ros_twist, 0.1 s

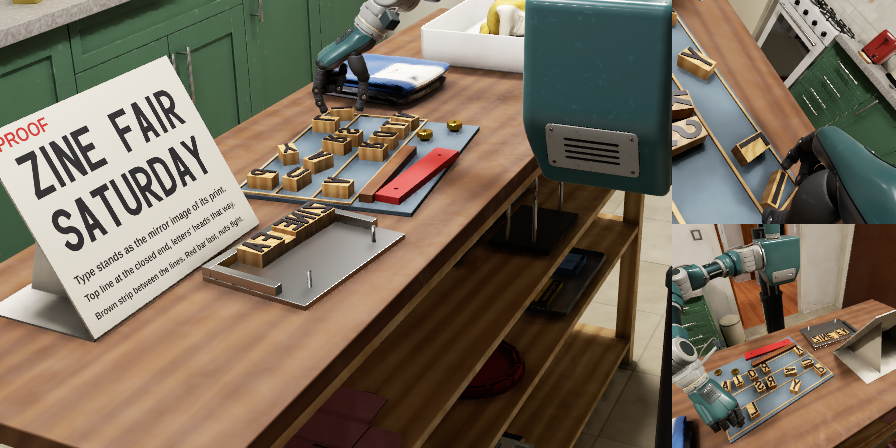R 632 -407 36, -1 0 -100, 87 50 -1, 30, tips 15 16 124, 15 78 125, 6 43 74, -9 41 65, -21 39 60. Base. Camera -291 1236 664, 45 -79 -41, -88 -48 -5

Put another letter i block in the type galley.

twist: {linear: {x: -0.003, y: 0.002, z: -0.008}, angular: {x: 0.00, y: 0.00, z: 0.00}}
gripper: {position: 0.030}
thumb: {thumb_x: 0.000, thumb_y: 0.000, thumb_z: 0.000}
index: {index_x: 0.000, index_y: 0.000, index_z: 0.000}
middle: {middle_x: 0.000, middle_y: 0.000, middle_z: 0.000}
ring: {ring_x: 0.000, ring_y: 0.000, ring_z: 0.000}
little: {little_x: 0.000, little_y: 0.000, little_z: 0.000}
cmd_vel: {linear: {x: 0.000, y: 0.000}, angular: {z: 0.00}}
